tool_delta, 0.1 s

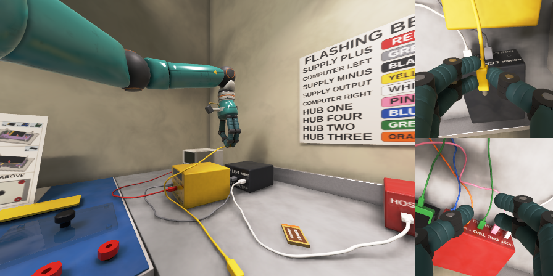R 361 -23 78, 0 100 0, -92 0 40, 21, tips 0 -19 146, 12 19 147, -12 19 147. L 74 17 493, 5 100 0, -40 1 92, 5, tips 0 11 144, 12 -11 146, -12 -12 146. Base. Head 36 0. Camera 191, 0 0 100, 100 0 0

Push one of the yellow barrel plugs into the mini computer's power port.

R500500500500500500501t500500500i500500500m500500500 L504518514501502496495t500489495i500508496m500509496 B500500500 E500500
